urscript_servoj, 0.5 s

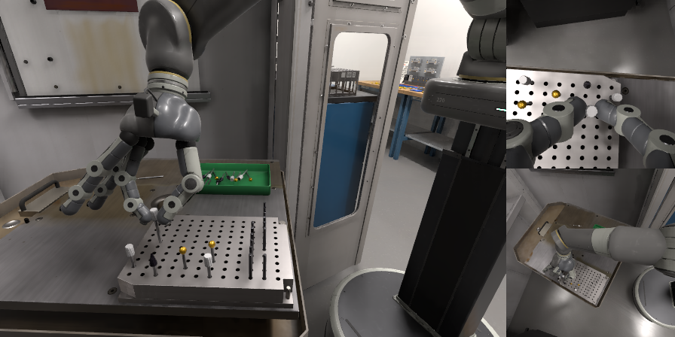R joints -6 60 -27 69 42 67 -37, 808 -9 136, 26 38 -89, 90 -43 8, 6, tips 0 -16 176, 30 108 170, 0 14 178, -30 108 169. Torso joints 853. Base. Camera 806 362 359, -36 -84 -41, -92 40 0
servoj([-0.0974, 1.0389, -0.4720, 1.2103, 0.7298, 1.1705, -0.6425])
rq_move(245)
set_thumb([0.000, -0.016, 0.176])
set_index([0.030, 0.108, 0.170])
set_middle([0.000, 0.014, 0.178])
set_ring([-0.030, 0.108, 0.169])
set_torso([0.853])
set_base([0.000, 0.000, 0.0000])

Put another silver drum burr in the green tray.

servoj([-0.1592, 0.9934, -0.5626, 1.3034, 0.6589, 1.1155, -0.5883])
rq_move(255)
set_thumb([0.000, -0.006, 0.172])
set_index([0.030, 0.101, 0.174])
set_middle([0.000, 0.000, 0.172])
set_ring([-0.030, 0.097, 0.175])
set_torso([0.852])
set_base([0.000, 0.000, 0.0001])
